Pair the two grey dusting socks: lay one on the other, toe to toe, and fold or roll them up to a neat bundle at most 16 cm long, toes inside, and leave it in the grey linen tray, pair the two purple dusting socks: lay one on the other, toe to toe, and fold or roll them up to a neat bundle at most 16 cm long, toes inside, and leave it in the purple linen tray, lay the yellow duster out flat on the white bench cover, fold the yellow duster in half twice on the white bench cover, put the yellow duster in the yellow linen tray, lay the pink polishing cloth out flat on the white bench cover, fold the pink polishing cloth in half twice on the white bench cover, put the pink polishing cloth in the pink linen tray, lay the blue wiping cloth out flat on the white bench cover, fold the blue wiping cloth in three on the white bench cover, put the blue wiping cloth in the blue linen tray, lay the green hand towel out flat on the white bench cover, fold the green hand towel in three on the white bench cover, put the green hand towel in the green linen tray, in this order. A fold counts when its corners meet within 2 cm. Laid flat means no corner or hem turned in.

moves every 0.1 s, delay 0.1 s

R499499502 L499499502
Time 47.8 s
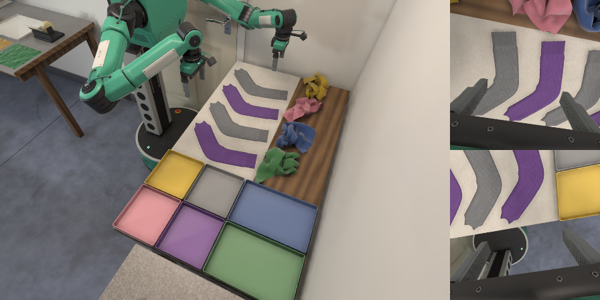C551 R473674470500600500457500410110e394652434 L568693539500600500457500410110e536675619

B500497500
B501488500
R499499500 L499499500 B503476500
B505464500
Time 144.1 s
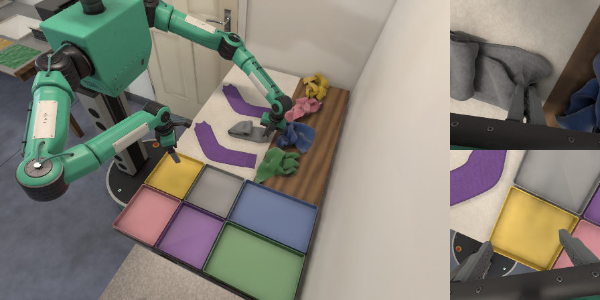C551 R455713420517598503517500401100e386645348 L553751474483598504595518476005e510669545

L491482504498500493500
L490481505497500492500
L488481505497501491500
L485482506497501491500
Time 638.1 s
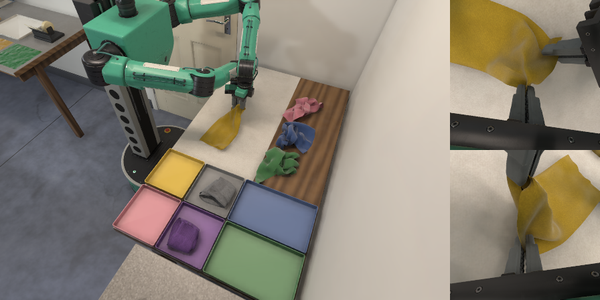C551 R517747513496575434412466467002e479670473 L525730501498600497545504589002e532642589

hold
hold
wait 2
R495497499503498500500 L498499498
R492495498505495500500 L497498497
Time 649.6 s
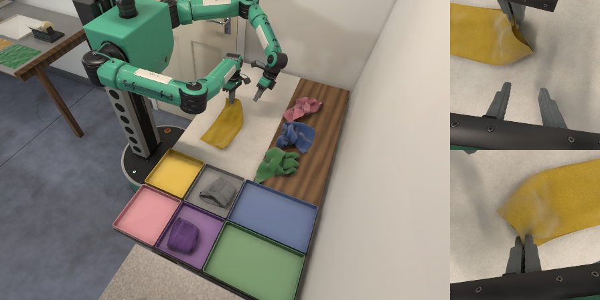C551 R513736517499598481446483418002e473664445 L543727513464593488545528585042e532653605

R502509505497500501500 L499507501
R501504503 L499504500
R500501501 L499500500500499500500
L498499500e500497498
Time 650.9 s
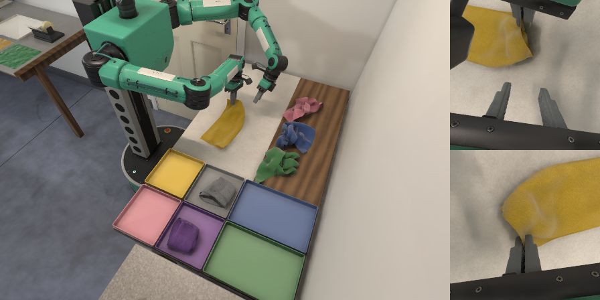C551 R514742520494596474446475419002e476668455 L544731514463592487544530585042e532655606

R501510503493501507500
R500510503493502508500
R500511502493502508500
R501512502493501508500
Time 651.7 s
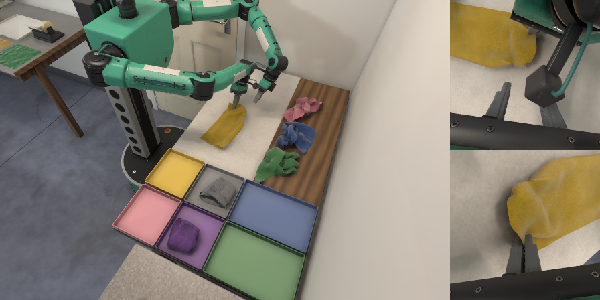C551 R516751522474587457452450428002e478674474 L544731514463592487544530585042e532655605

R499503500498500502500
R499502500
hold
hold
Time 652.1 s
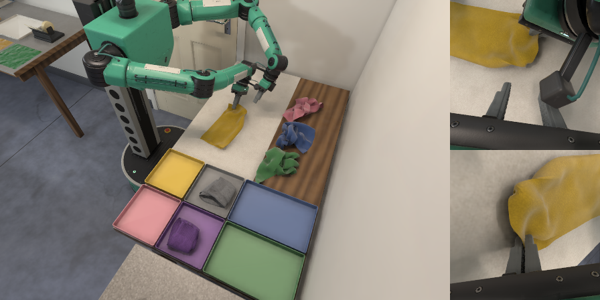C551 R516752522470583454454445430002e478676478 L543731514463592487544530585042e532655605

R499501500501500500515
R500500501501500500508
R500500501
R500499501
R500499501
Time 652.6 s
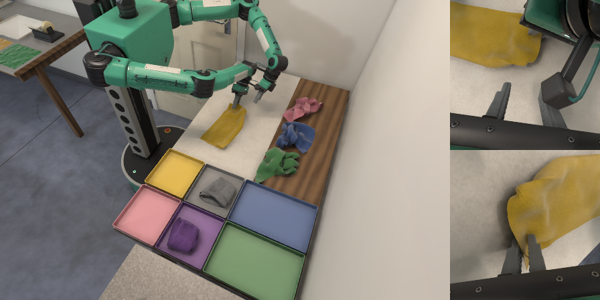C551 R516752523470584454454445430010e478676479 L544731514463592487544530585042e532655605

hold
hold
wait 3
R498499499
hold
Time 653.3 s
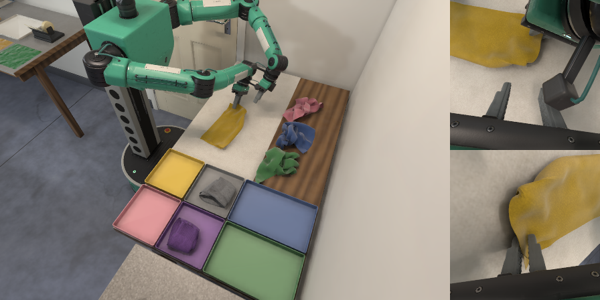C551 R516752523470584454454445430010e478676479 L544731514463592487544530585042e532655605

hold
hold
R498498498500500499497
R498497498500500499490
R498498498
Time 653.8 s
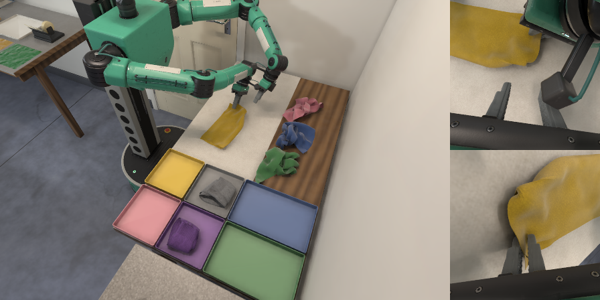C551 R516752523471584454454446430003e478676478 L544731514463592487544530585042e532655605

R498499499
R497498500501500500500
R496497501501499499500
R494495502502498499500
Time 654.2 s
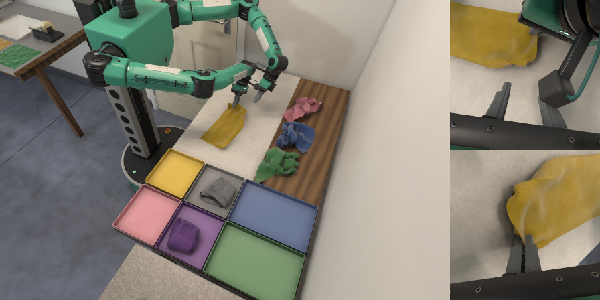C551 R515752523471584455454446429002e478675477 L544731514463592487544530585042e532655605

R492494503502497499500
R492493503503497499500
R492493503502497498500
R492492502
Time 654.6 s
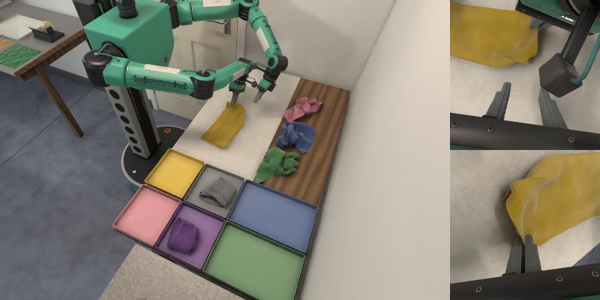C551 R513749524475586456456450426002e478673473 L544731514463592487544530585042e532655605

R492491502
R493491501
R493491501
R494492501
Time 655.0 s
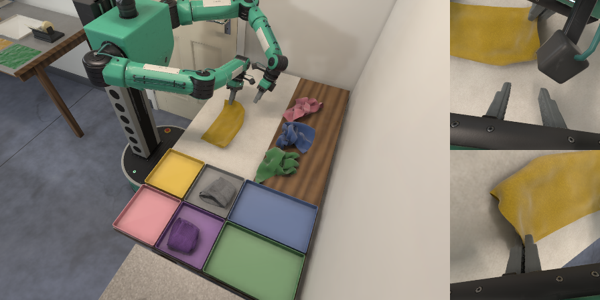C551 R510746525475586456456450425002e478671472 L544731514463592487544530585042e532655605

R495493501
hold
hold
R499499499
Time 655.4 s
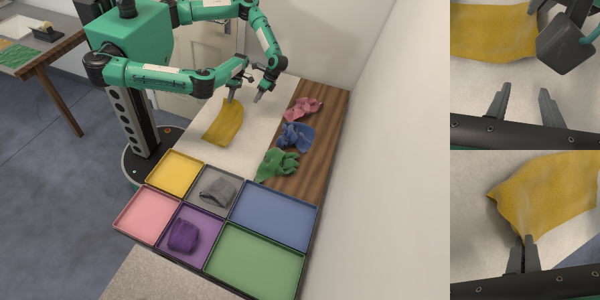C551 R509744525475586456456450425002e479671471 L544731514463592487544530585042e532655605

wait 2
R497501501
R496504502500499501500
R495506503499498501500
R495506503498498501500
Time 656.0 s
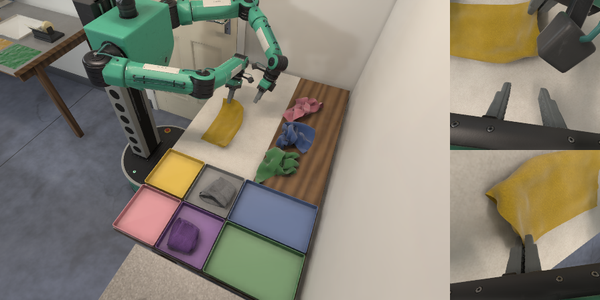C551 R509745526475586456457449425002e478671472 L544731514463592487544530585042e532655605

R495507504498498501500
R495508504499498501500
R495509504499497500500
R495509503499497500500
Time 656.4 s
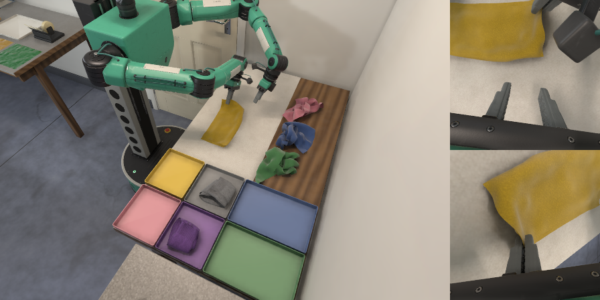C551 R507749527475585453460447425002e478673475 L544731514463592487544530585042e532655605

R495507502
R497505501499499500514
R498502501500499500506
R499500502500499500506
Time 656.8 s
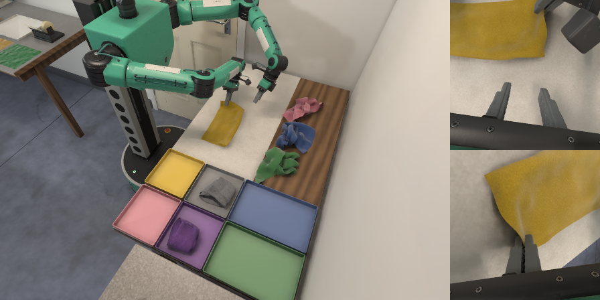C551 R506752528476584451462446425006e478675477 L544731514463592487544530585042e532655605

R500500501500500500500
R500501501
hold
hold
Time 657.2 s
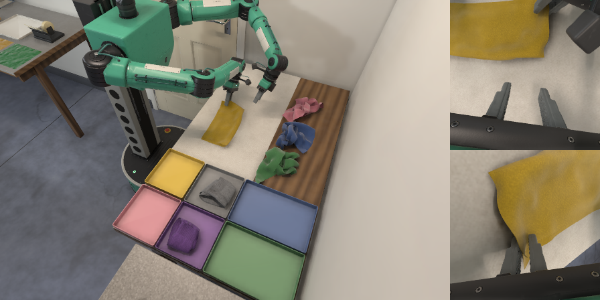C551 R506753529476584451463445425012e478675478 L544731514463592487544530585042e532655605

R499499500
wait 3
R498499499502500499503
R496499499504500498497
R495500500505500497500
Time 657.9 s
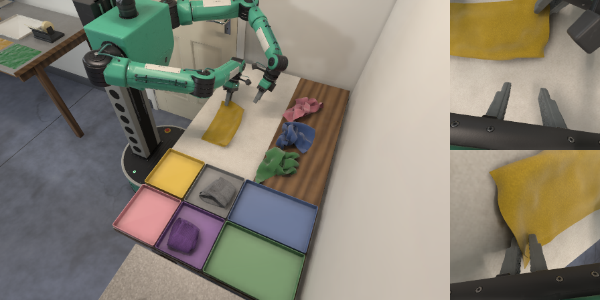C551 R506753529476584452463446425014e478675478 L544731514463592487544530585042e532655605

R495500500506500497500
R494500502506500497500
R493500502505500498500
R493499503
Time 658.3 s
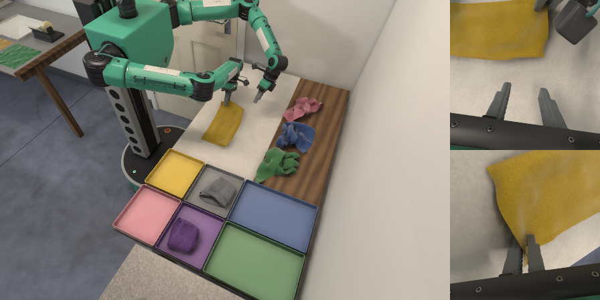C551 R504753530480589458461454421008e478675472 L544731514463592487544530585042e532655605

R494499502
R495499502
R496499501
hold
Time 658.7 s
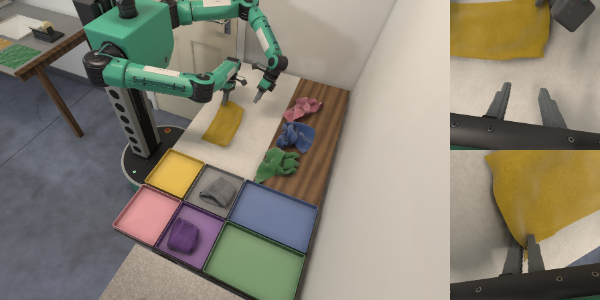C551 R502753531480590460461456419008e478675471 L544731514463592487544530585042e532655605

hold
hold
R502499498504500498500
R504499497508500496500
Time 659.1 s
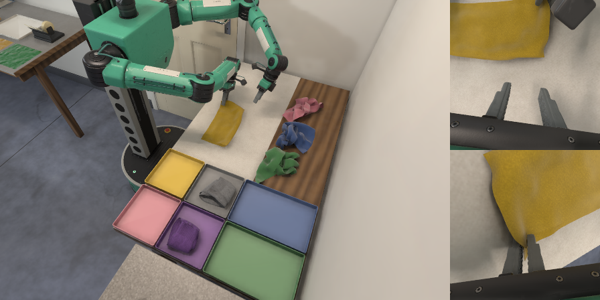C551 R502753531481590461460456419008e478675471 L544731514463592487544530585042e532655605

R505500496511500494500
R505500497513500493500
R505500497515500492500
R503500498515500493500
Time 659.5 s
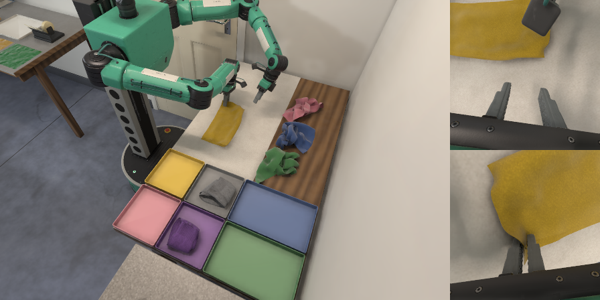C551 R505753530489596476457474413008e476675462 L544731514463592487544530585042e532655605

R501501499514500494500
R500502499512500494500
R499502499509500495500
R499502500505500497500
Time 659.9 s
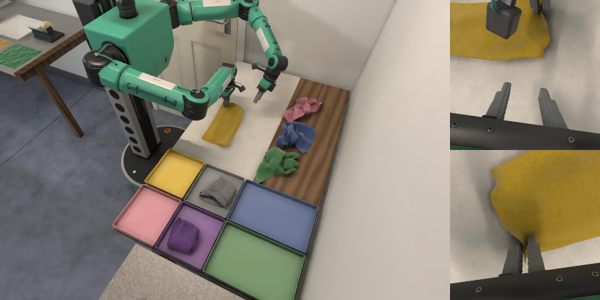C551 R505754529498600496456496410008e472678448 L544731514463592487544530585042e532655606

R497501501503500499500
R495500501
R494500501
R493500502
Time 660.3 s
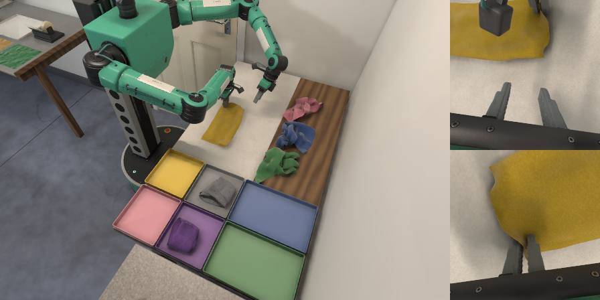C551 R504754530499600499456499410008e471679446 L544731514463592487544530585042e532655606

R493500502
R494500502
R496500501
hold
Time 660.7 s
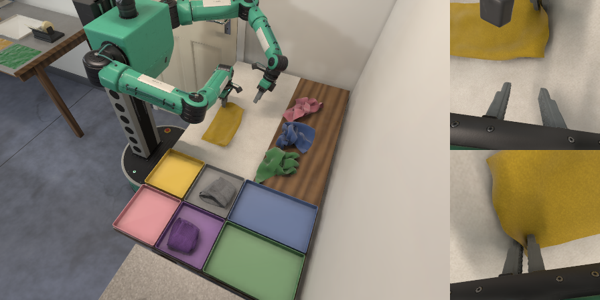C551 R503754530499600499456498410008e471679446 L544731514463592487544530585042e532655605

hold
R498500500500500500497
R497499499
R497498499500500500505
hold
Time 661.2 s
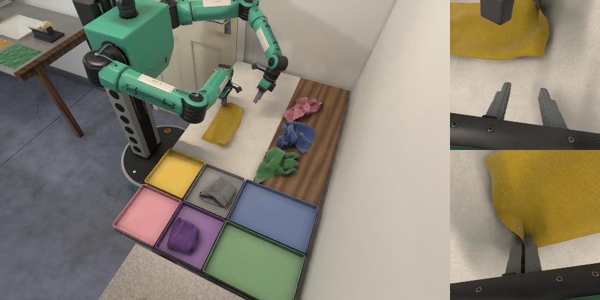C551 R502754531499600499456498410002e472679446 L544731514463592487544530585042e532655605

R499499499500500500497
R499499499
hold
hold
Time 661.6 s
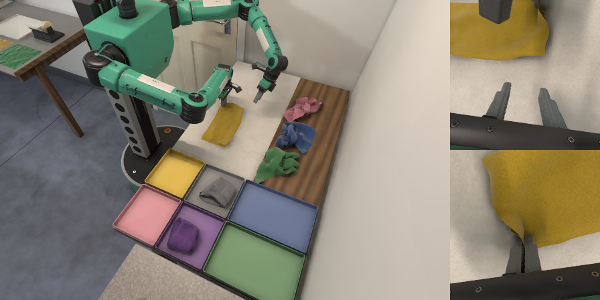C551 R502754530499600498456498410002e471678446 L544731514463592487544530585042e532655605

R499496500498500501500
R499493500495500502500
R499490500493499503500
R498489499492499504500
R498488499491498504500
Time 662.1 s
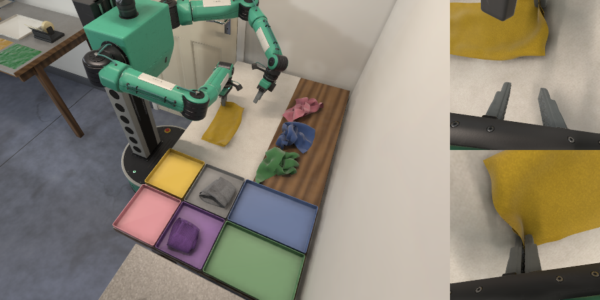C551 R502752530496600491457490410002e474675451 L544731514463592487544530585042e532655606

R499488498491498504500
R499490499493499503500
R499492499494499503500
hold
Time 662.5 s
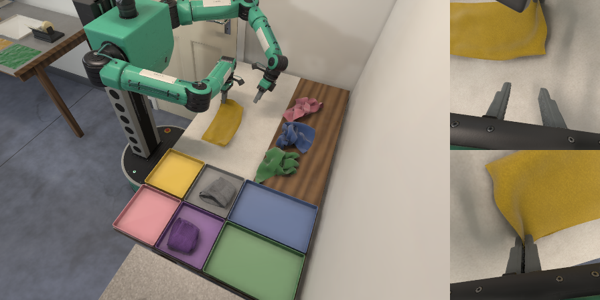C551 R502747530491598480459478411002e476672457 L544731514463592487544530585042e532655605

hold
hold
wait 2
R499499501 L500499501 B500499500
R500499503 L501499503 B500496500
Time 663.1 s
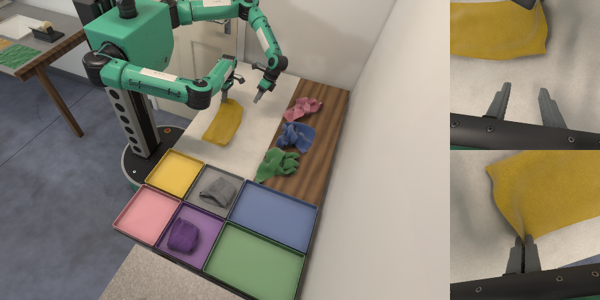C551 R502747530490597478460476412002e476671457 L544731514463592487544530585042e532655605

R502499506 L502499506 B500493500
R503499508 L502499508 B500491500
R504499509 L503499509 B500489500
R504499512 L504499512 B500487500
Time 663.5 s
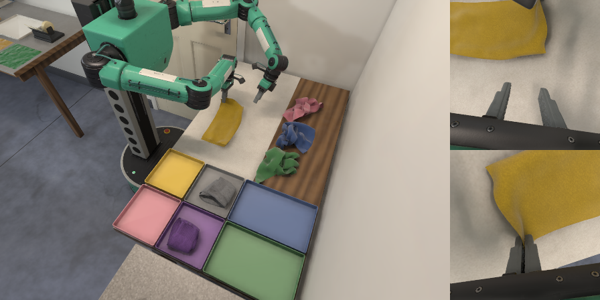C551 R502747530490597478460476412002e476672458 L544731514463592487543530585042e531655605

R505499513 L505499512 B500485499
R505499513 L505499513 B500484499
R505499513 L505499513 B500484500
R505499513 L505499514e499498506 B500485500
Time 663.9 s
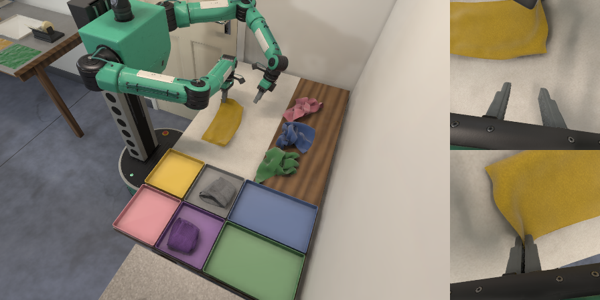C551 R502747530490597478460475412002e474672458 L544731514463592487544530585042e528656603

R505499513 L505499514 B500486500
R505499511 L505498512 B500487500
R504499510 L503499510 B500488500
R503499508 L503499508 B500490499
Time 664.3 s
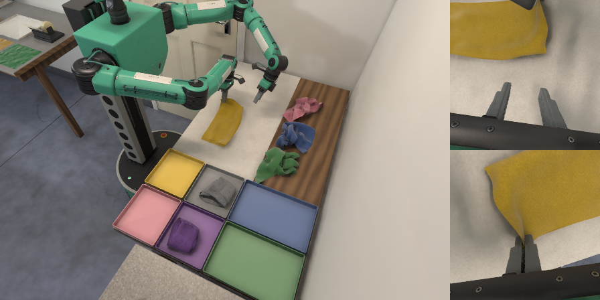C551 R502747530490597478460475412002e472673458 L544731514463592487544530585042e524655602

R502499505 L501499505 B500493500
R500499503 L501499503 B500496500
hold
R499499500
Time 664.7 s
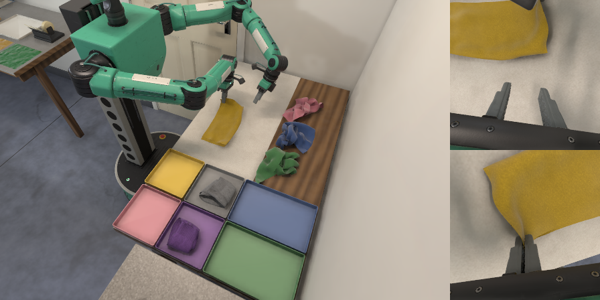C551 R502747529490597478460476412002e471673459 L543731514463592487544530585042e523655601

hold
hold
L495501503499498501503
L491504507499497503497
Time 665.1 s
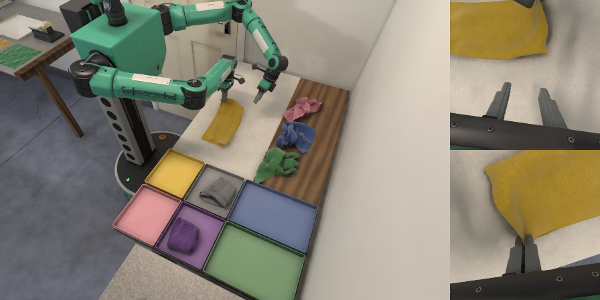C551 R502747530490597478460476412002e471673458 L544731514463592487544530585042e523655601

L488507511498495504500
L486509513497494505500
L483511515497493506500
L482511515497493507500
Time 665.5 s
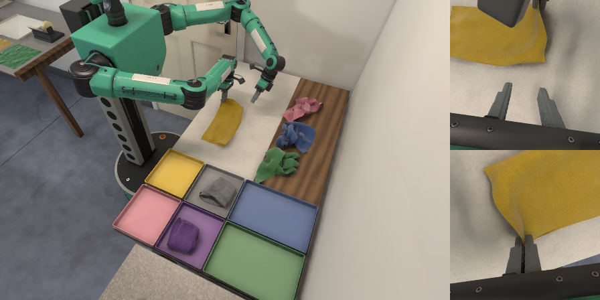C551 R502747529490597478460476412002e471673458 L539734519458589481535535587039e520659610

L483511515497493507500e492509521
L486510514497493506497e492507519
L488509512497494505507e493507516
L490507509498496504500
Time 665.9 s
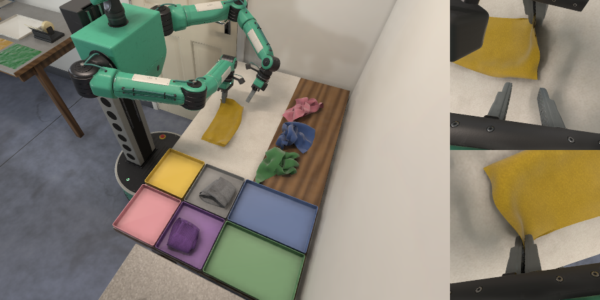C551 R502747529490597478460476412002e471673458 L533739524453584474524541588037e517662617

L494504505499498502500
L497500501
hold
hold
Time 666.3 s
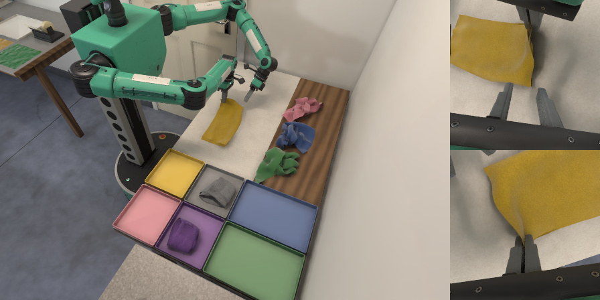C551 R502747529490597478460476412002e471673458 L531741527451582470519544588036e516663620

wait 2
L497502500500499501503
L494506500500499502500
L490509500501498503497
L488510500501498504494
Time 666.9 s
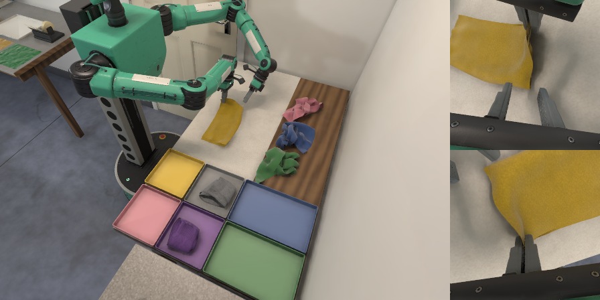C551 R502747529490597478460476412002e471673458 L529743527450581469517544588039e516664620

L486512501500498505500
L487512501500498505500
L488510501500498504500
L490508499501499502497
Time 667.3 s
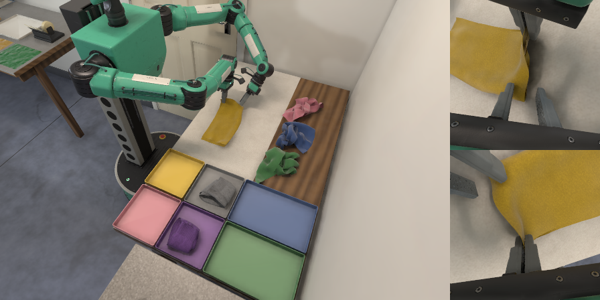C551 R502747529490597478460476412002e471673458 L524749527445577468511545589033e515669621

L493505496501499501507
L494502492500500501495
L495500492e503500493
L495500493
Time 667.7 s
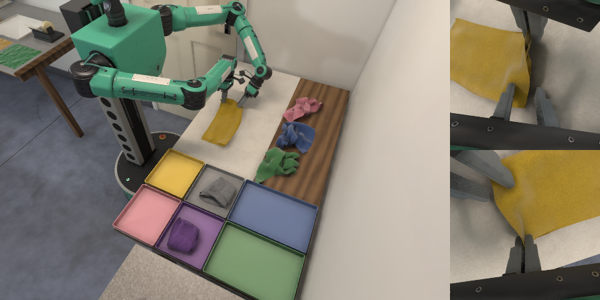C551 R502747529490597478460476412002e471673458 L522750525443576468509545589030e516670619

L497499496500500499505
hold
L499499500
hold
hold
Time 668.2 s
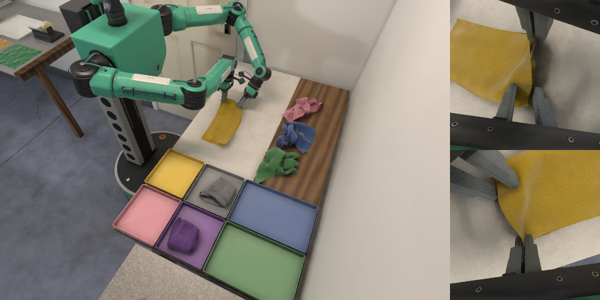C551 R502747529490597478460476412002e471673458 L521751524444576468510544589025e516669618

hold
L498500499500500500494
L497501498500500500487
L497501498
L497501499500500500494
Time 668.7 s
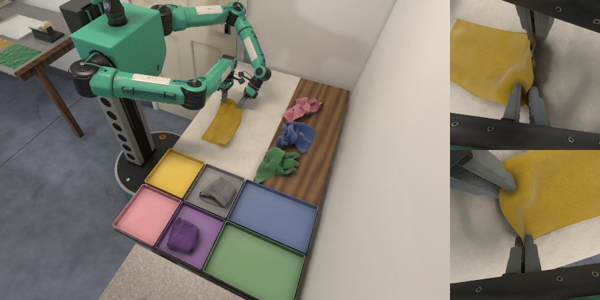C551 R502747529490597478460476412002e471673458 L521751524444576468510545589012e516670618

hold
L498500501500500500505
L498500501500500500495
hold
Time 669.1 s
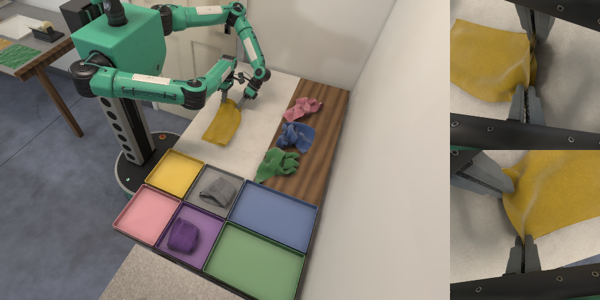C551 R502747529490597478460476412002e471673458 L520752524444576468510545589005e516670618

hold
hold
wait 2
R498497499 L499496499501500497500
R498495497501500499500 L500494498502501494500
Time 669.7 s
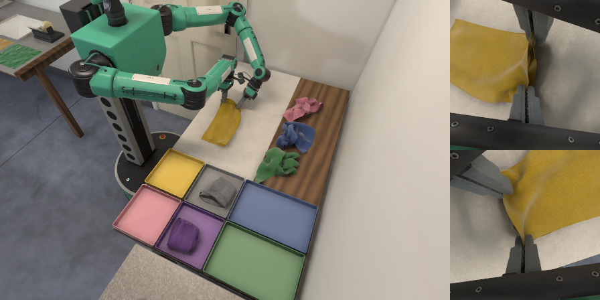C551 R502747529490597478460476412002e471673458 L520752524444576468510544589002e516670618

R498493496 L500491497503502492500
R498493496501499499500 L501489496503502491500
R498492496501499499500 L501487494503502489500
R498492495501500498500 L501486493504503488500
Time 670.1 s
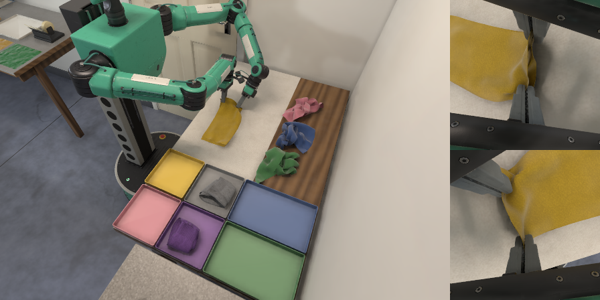C551 R502744528491597479461477411002e471671456 L521748523453584472517539590002e516666618

R497492495501500498500 L501486492504503487500e505482490
R497491495501499498500 L501486491504503487500
R497490495 L500486491504503487500
R497490495501500499500 L499486492504503487500
